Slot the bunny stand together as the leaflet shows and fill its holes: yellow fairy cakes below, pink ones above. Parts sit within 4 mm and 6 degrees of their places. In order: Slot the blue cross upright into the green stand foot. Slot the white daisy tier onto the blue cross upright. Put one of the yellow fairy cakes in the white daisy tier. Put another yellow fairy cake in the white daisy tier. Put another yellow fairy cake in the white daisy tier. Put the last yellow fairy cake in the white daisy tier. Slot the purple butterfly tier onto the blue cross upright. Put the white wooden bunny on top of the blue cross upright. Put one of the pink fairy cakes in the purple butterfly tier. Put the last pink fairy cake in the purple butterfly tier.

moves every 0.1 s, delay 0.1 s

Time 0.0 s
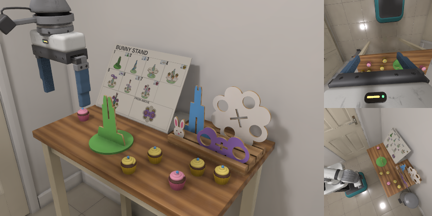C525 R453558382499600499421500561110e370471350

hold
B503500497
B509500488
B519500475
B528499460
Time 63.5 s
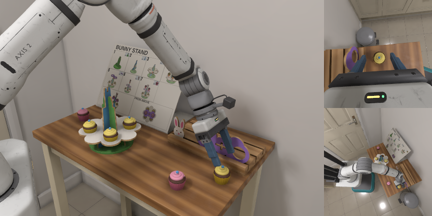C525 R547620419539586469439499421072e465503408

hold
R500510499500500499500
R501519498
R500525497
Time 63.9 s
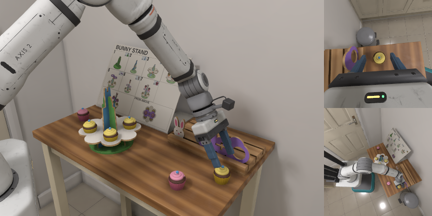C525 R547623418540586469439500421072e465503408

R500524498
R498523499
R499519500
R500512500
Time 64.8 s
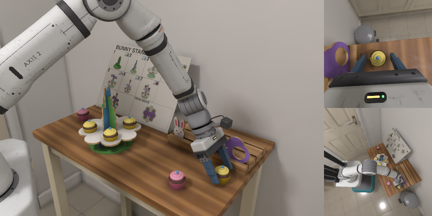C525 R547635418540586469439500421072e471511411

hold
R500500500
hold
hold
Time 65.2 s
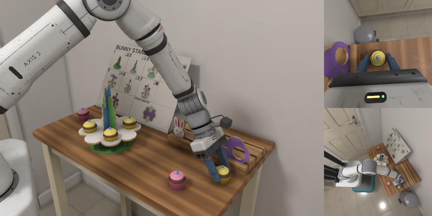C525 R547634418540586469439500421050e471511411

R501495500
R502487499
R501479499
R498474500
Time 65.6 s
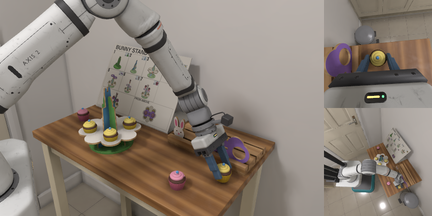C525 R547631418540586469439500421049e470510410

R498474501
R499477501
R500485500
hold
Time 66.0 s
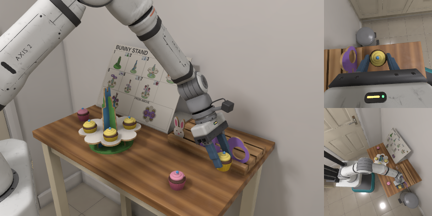C525 R547621418540586469439500421049e465504408

hold
R500500499
hold
hold
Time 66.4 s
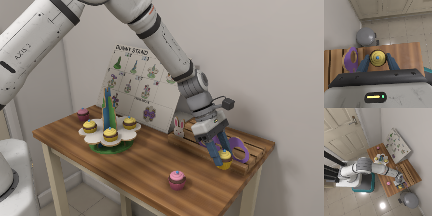C525 R547621418540586469439500421049e465503408

R494493509
R488487520
R480479532
R475476538
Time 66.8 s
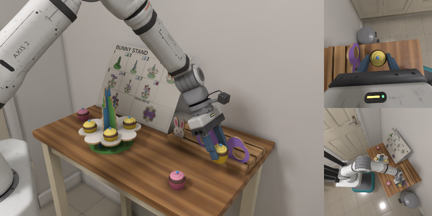C525 R543617423541586469439500421049e462501409

R472475540
R471477540
R469480539
R466483539
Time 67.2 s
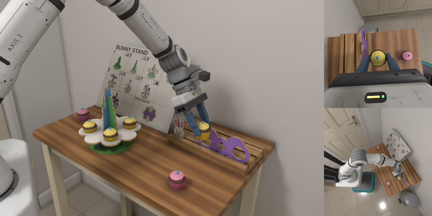C525 R532607439541586469439500421049e453496415

R463486537
R462489536
R461491535
R460492535
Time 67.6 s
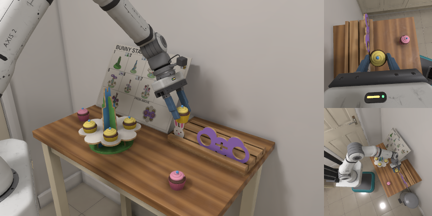C525 R517602454541586469439500421049e443493420

R459495534
R459498533
R458501533
R458503533
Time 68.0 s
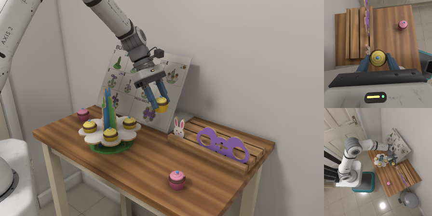C525 R500600468541586469439500421049e435492426

R458503534
R457502534
R455501534
R451503531
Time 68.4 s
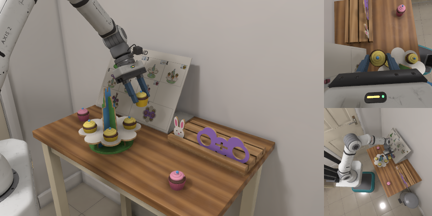C525 R482601482541586469439500421049e427493433

R450505526
R449508518
R454515505
R462524493
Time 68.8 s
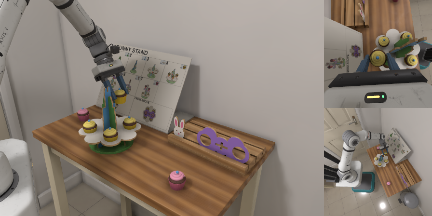C525 R461604491541586469439500421049e418495439

R479529491
R492529494
R499523498
R500515500
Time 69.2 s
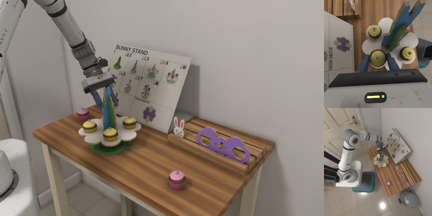C525 R453616488541586469439500421049e414498443

R500507500
hold
hold
hold
R500503499
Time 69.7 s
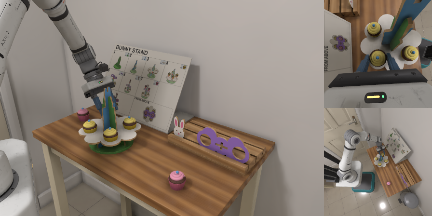C525 R453618488540586469439500421049e414500445

R499506498
R499508498
R499508499
R500508500
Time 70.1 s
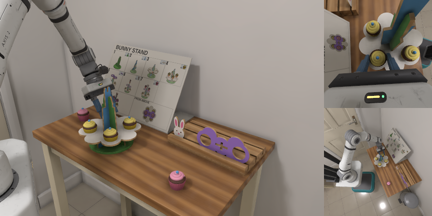C525 R453621488540586469439500421049e415501445

R500506500
R500504500
R500504500
hold
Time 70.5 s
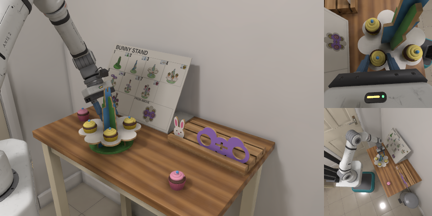C525 R453623488540586469439500421049e415502447

hold
hold
R500501500500500500523
R500501499
hold
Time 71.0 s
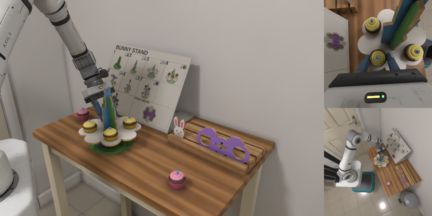C525 R453624488541586469439500421051e415502447

hold
hold
hold
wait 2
R501486500
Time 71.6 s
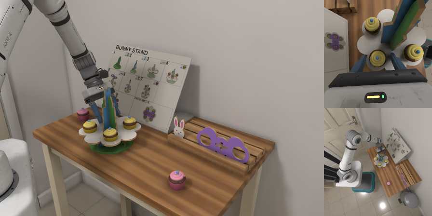C525 R453624488540586469439500421072e415502447

R501471501
R502460502
R505460505
R522472512498500498500
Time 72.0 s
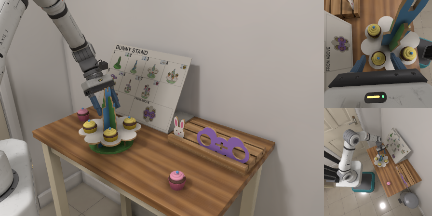C525 R453614488540586469439500421072e414497442

R540486515497500496500
R552497508496501495500
R555499497496501495500
R554499487496500495500
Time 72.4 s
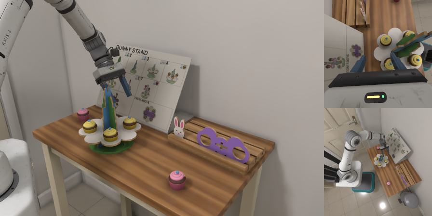C525 R467606493544583466439500421072e419499443

R553500483496500495500
R552502481496500494500
R552502479496501494500
R550502477496501495500
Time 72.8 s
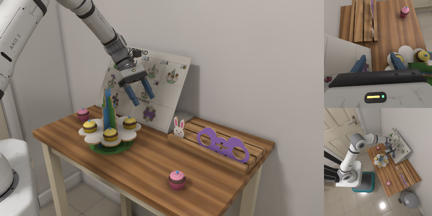C525 R489606487549578461438500421072e429503443

R549502475497500495500
R547502471497500495500
R546502469496500495500
R544502467496500495500
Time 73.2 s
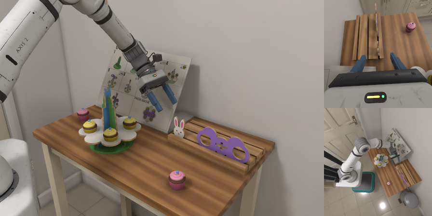C525 R510607477554572457437500422072e439506441

R543501466496500495500
R540501463497501495500
R536503463497501496500
R527506470
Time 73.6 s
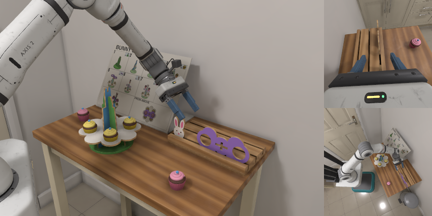C525 R528608463558566453437500423072e448508436

R518508480499500499500
R509506491499500499500
R504503497
hold
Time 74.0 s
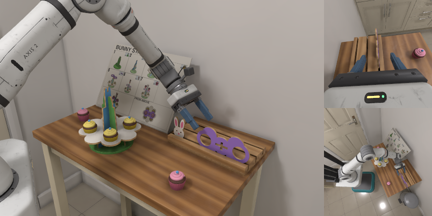C525 R536611454559564451436500423072e453510433

hold
R504503497500500500460
R509507494500500499460
R513511491500500499460
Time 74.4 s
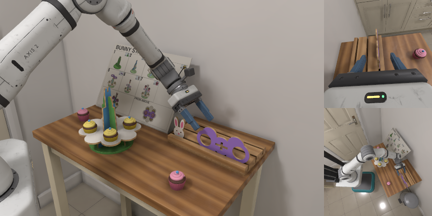C525 R537611453559564451436500423072e454510433

R513512490500500500467
R510511490
R508509491
R504505494
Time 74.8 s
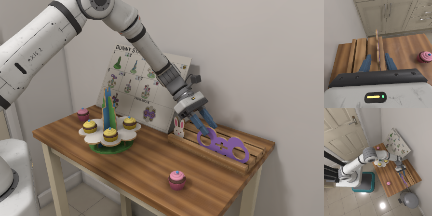C525 R542616450559564451436500423036e458514432

hold
hold
R500499500
R500500500500500500470
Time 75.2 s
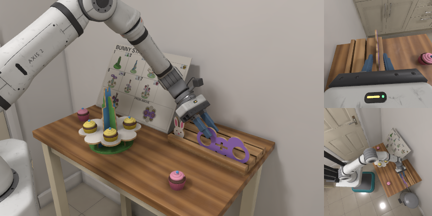C525 R543617448559564451436500423030e459514432

hold
hold
R500499500
hold
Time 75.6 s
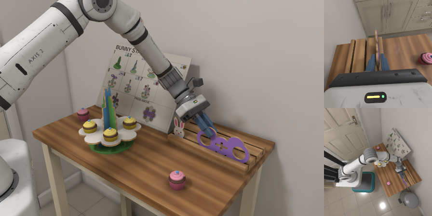C525 R543617448559564451436500423010e459514432

hold
R500498500
R501490500
R501482501
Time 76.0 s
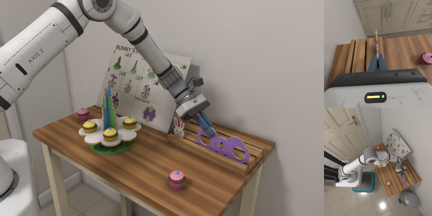C525 R543617448559564451436500423005e459514432

R501478501
R500481502
R500488502
hold
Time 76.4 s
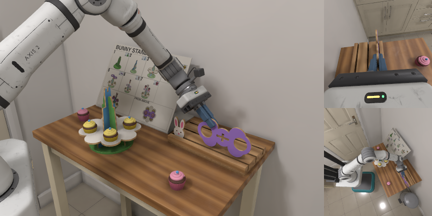C525 R544609449559564451436500423005e457510430

hold
hold
R490493500504499497500
R478486500508499493500
R466477501512499490500
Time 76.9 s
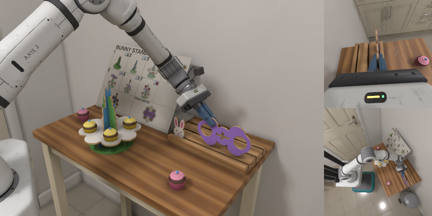C525 R543608449560564452437502423005e455508429

R461474502515500489500
R458472502516499488500
R457471501516499488500
R456471502516499488500
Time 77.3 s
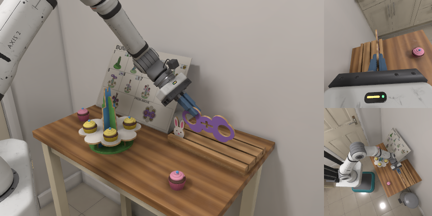C525 R527598450571562466440527425005e442494423

R456471503516500488500
R455473504516500488500
R455476506516499488500
R457479507516499488500
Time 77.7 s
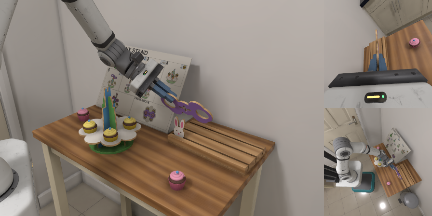C525 R509586450581555480448553433005e426482414

R458481508516499488500
R458483509516500487500
R457484510516500487500
R456488512516499487500
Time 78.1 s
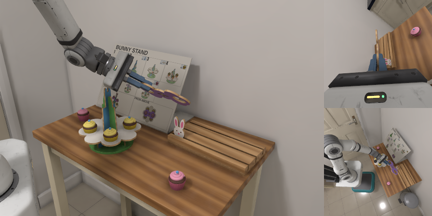C525 R491578453590543493460575448005e414477409

R455492512516499488500
R455496515516499488500
R456499518516499487500
R455502521516499487500
